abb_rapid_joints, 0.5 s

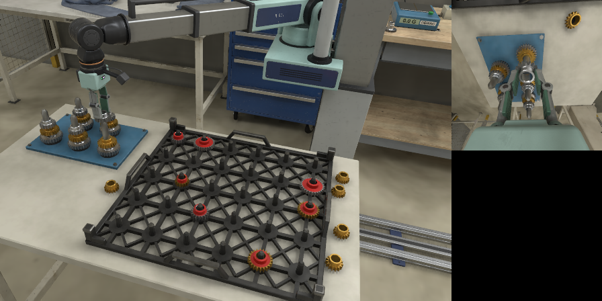R joints -54 94 192 192 0 -94 54, 545 681 169, -1 0 -100, 0 100 0, 30. Torso joints 655. Base. Camera -51 1482 736, 20 -77 -60, -96 -28 4
MoveAbsJ [-53.9,93.6,191.9,192.0,0.3,-93.6,54.1], vmax, fine, tool0;
g_MoveTo 30.4;
Set_torso [655.0];
Set_base [0.0,0.0,0.0];

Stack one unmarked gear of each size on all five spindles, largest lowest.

MoveAbsJ [-53.8,90.6,191.2,191.2,0.2,-90.6,53.9], vmax, fine, tool0;
g_MoveTo 16.1;
Set_base [-0.2,0.0,0.0];
